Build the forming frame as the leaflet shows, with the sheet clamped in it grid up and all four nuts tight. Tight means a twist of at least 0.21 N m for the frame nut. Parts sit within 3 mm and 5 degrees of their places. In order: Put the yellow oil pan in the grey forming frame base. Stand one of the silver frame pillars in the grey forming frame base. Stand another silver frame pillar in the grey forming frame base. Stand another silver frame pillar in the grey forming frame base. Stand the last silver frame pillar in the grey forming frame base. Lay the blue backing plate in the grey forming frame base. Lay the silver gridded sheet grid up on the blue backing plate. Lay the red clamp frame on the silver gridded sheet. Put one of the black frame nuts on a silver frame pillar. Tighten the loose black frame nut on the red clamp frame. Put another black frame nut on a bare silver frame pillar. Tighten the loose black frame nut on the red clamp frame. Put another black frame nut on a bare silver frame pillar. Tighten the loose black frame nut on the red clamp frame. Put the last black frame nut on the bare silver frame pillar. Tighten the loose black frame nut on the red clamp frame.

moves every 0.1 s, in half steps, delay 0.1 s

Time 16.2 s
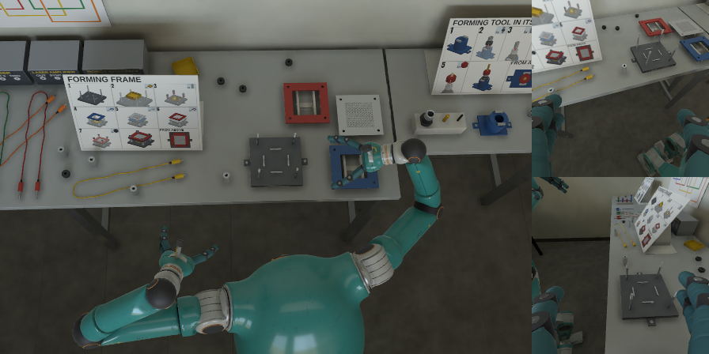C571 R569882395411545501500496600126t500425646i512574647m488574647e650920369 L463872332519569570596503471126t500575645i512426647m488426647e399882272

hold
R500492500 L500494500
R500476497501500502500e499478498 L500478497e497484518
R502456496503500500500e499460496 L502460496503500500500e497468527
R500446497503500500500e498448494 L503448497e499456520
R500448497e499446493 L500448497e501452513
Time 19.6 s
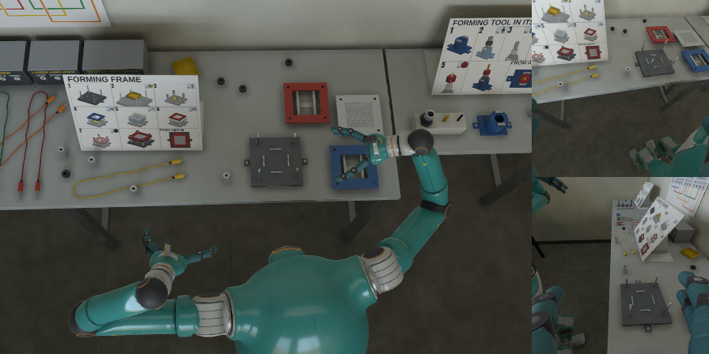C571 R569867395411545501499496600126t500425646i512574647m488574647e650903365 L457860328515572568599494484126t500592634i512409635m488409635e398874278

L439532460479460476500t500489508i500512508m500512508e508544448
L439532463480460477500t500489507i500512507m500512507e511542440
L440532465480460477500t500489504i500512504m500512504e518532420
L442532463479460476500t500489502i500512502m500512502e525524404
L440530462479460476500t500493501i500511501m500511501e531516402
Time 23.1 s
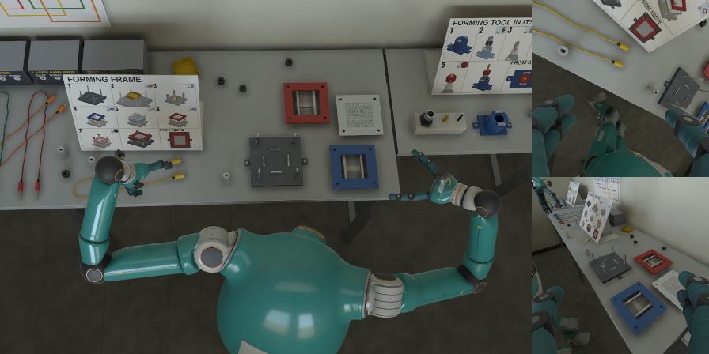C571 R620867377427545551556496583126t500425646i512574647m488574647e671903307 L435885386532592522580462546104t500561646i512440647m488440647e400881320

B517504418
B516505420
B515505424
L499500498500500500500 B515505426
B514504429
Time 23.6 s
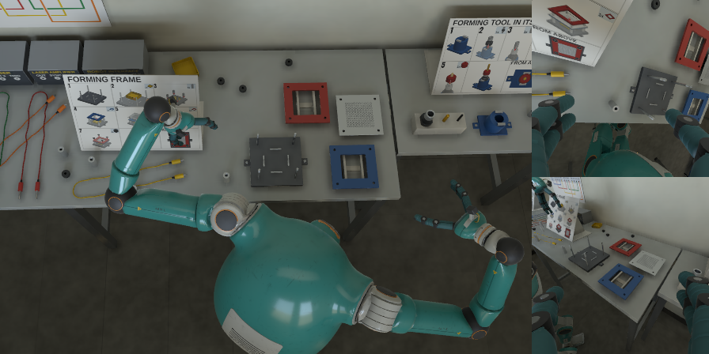C571 R641867357446545571578496562126t500425646i512574647m488574647e667903275 L467885422537592511590462519104t500561646i512440647m488440647e414881369

B513504434
B512504440
B511504445
B510503452
B509503458
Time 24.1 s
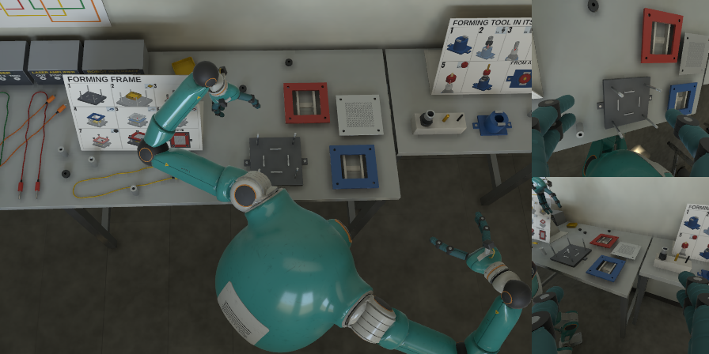C571 R651867337465545582591496541126t500425646i512574647m488574647e658903251 L499885442538593502592462496104t500561646i512440647m488440647e434881404

B507502465
B505502473
B504501481
B502501489
hold
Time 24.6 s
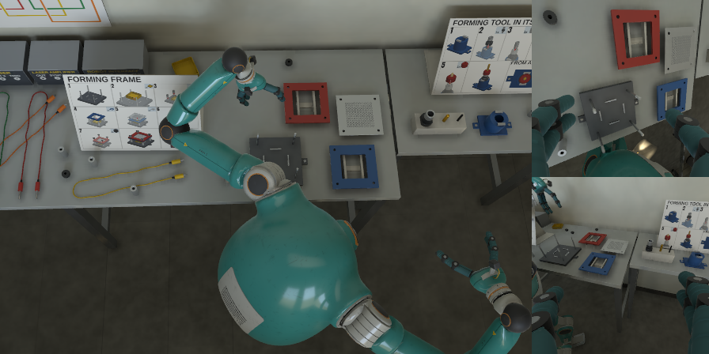C571 R655867326475545586595496530126t500425646i512574647m488574647e651903240 L517885449538593497591462485104t500561646i512440647m488440647e448881419

hold
L484506512497488503500e490484485
L470512526492474509500e478462469
L455518537489462512500e475442459
L443522547488452516500e478454466
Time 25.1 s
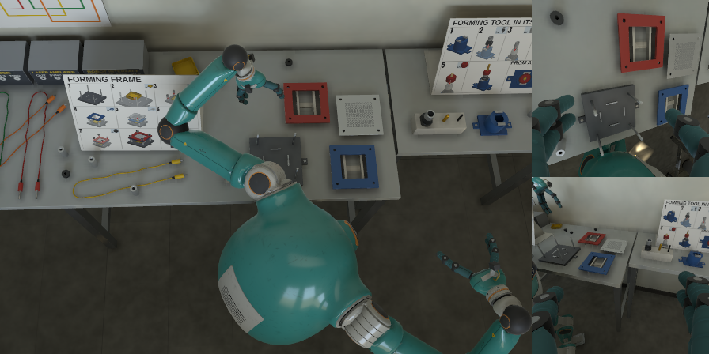C571 R655867325475545586595496529126t500425646i512574647m488574647e650903239 L514887453535594497593465494104t500561646i512440647m488440647e446877417

L438524551488448516500e490466482
L438528554486448517500e498476494
L438528554486446517500e504486505
L440526552489446518500
L440530552489448518500
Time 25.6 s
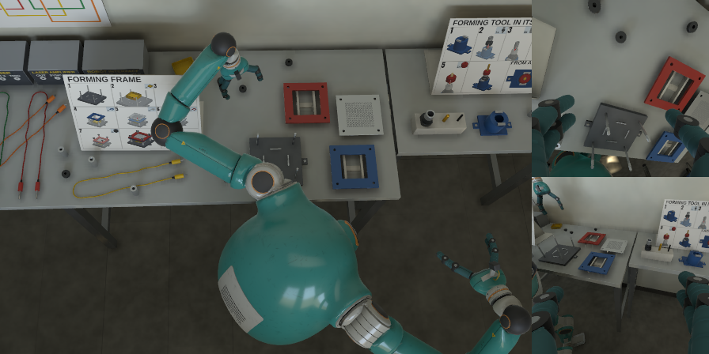C571 R655867325475545586596496529126t500425646i512574647m488574647e650903239 L497894466521598498588482543104t500561646i512440647m488440647e444868412

L438532554490448516500
L438534554493446517500
L438536554494446518500
L440538552496446520500
L440542552497446518500e516512528
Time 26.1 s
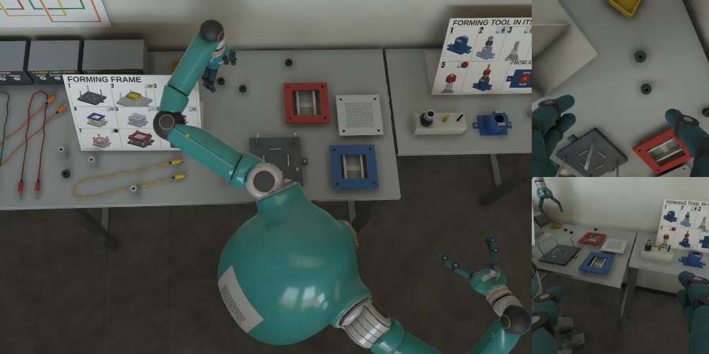C571 R655867325475545586596496529126t500425646i512574647m488574647e650903239 L479903481507600496557499582104t500561646i512440647m488440647e446863416

L439546555500446518500e519520531
L439548555500448518500
L441548554503448519500
L441550554504446520500
L441552554503446519500
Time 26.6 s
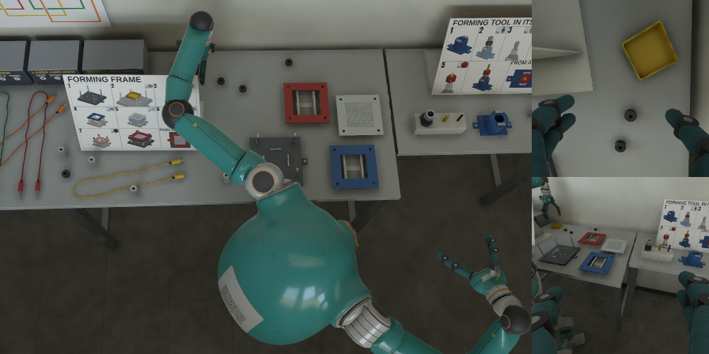C571 R655867325475545586596496529126t500425646i512574647m488574647e651903239 L462916495491599494509506599104t500561646i512440647m488440647e452865425

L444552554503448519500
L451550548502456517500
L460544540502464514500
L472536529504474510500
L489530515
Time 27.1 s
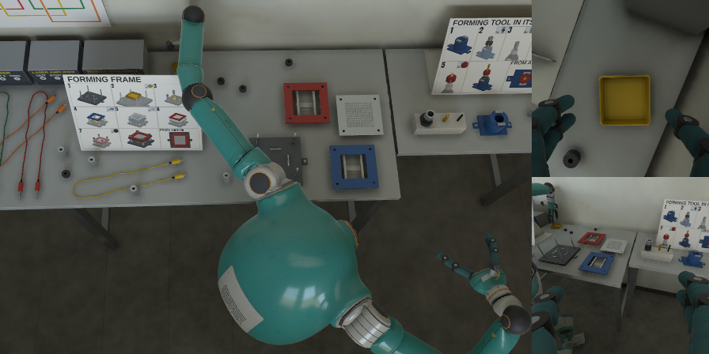C571 R655867325475545586596496529126t500425646i512574647m488574647e651903239 L446928508478597489464502593104t500561646i512440647m488440647e467868440

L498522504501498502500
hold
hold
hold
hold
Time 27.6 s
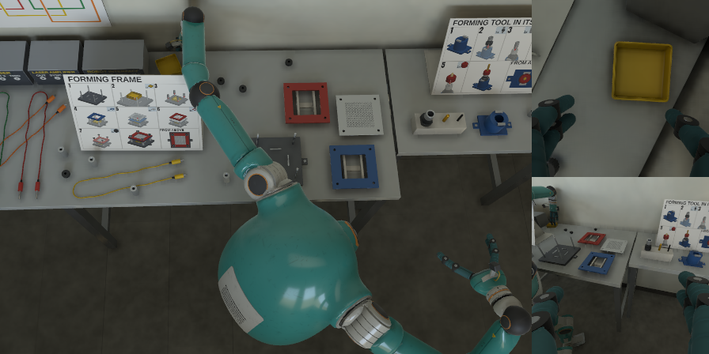C571 R655867325475545586596496529126t500425646i512574647m488574647e650903239 L444932510476597490459500591104t500561646i512440647m488440647e470871442

L490488495
L480466489
L469438482
L463420479
L461414476501500502500
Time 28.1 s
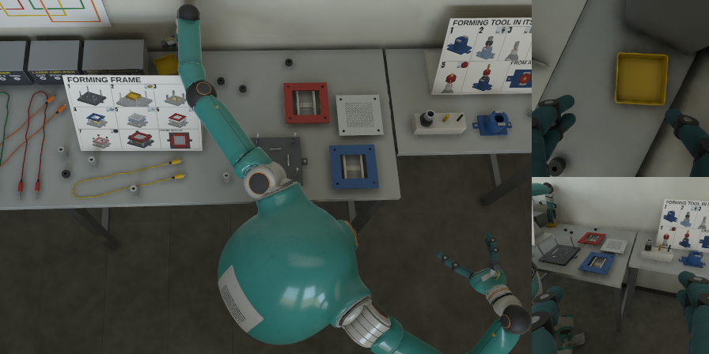C571 R655867325475545586596496529126t500425646i512574647m488574647e651903239 L441925508477597489459500591104t500561646i512440647m488440647e467866440

L462418477
L463426479e492476491
L470436484e499486496
L478454487e502490499
L488472492e504494499
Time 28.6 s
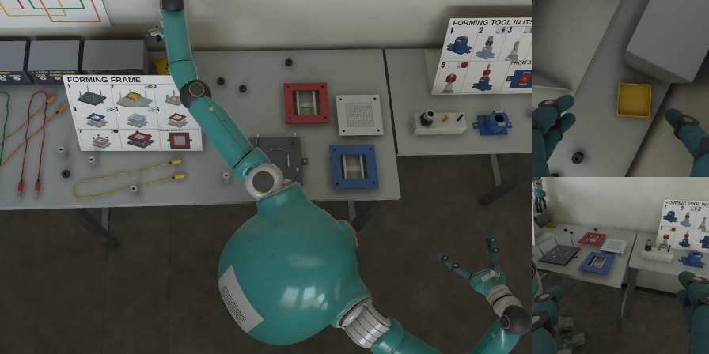C571 R655867325475545586595496529126t500425646i512574647m488574647e650903239 L431904502477597490459500591104t500561646i512440647m488440647e465858436

L495488497
hold
hold
hold
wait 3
L501500502
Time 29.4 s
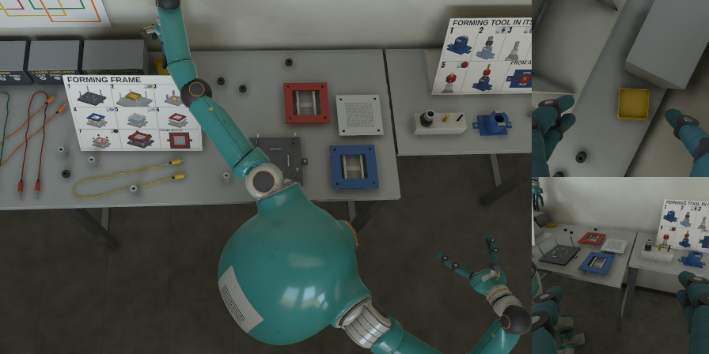C571 R655867325475545586596496529126t500425646i512574647m488574647e650903239 L429900501476597489459500591104t500561646i512440647m488440647e465857436

hold
hold
hold
B499502500
B497509500
B494518501
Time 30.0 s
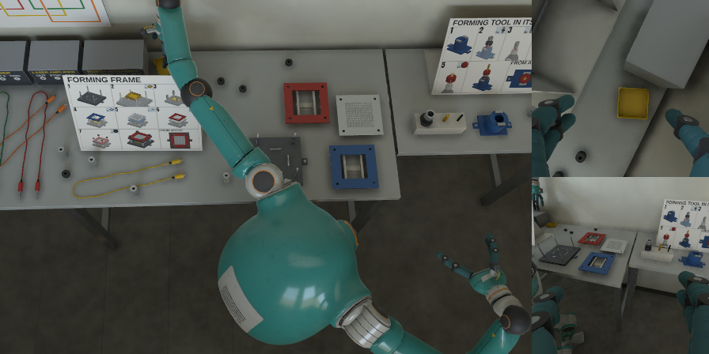C571 R655867325475545586596496529126t500425646i512574647m488574647e650903239 L429900501476597489459500591104t500561646i512440647m488440647e465857437

B491524503
B491525503
B492521502
B495513501
hold
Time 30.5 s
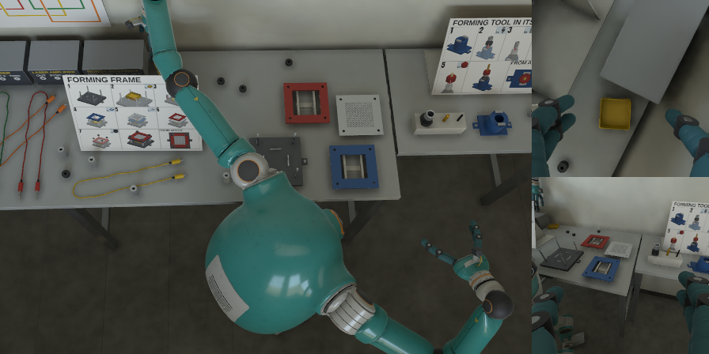C571 R644867335475545586595496530126t500425646i512574647m488574647e641903248 L417901509477597489458500591104t500561646i512440647m488440647e455857444

hold
hold
hold
hold
hold
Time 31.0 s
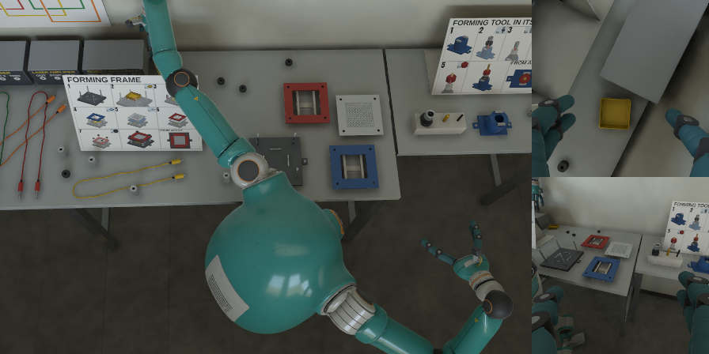C571 R645867334475545586595496530126t500425646i512574647m488574647e641903248 L418900508477597489458500591104t500561646i512440647m488440647e454857445

hold
L508516501
L515538503
L524562506500498500500
L529576506
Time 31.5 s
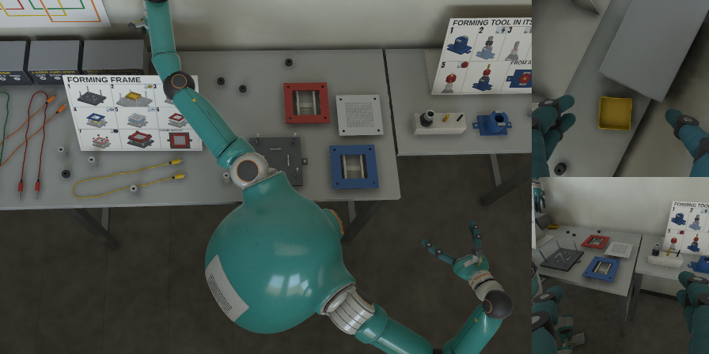C571 R645867334475545586595496530126t500425646i512574647m488574647e641903249 L420906509476597489458500591104t500561646i512440647m488440647e452859443

L533582508500498500500
L533582508502496499500
L529576506
L521564503
L513544502
